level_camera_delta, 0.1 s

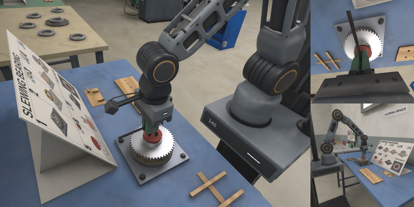R 18 369 349, 0 100 0, -55 0 84, 5. Base. Camera 482, 5 63 77, 100 -8 0

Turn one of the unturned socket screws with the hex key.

R501502501500500500496 B500500500
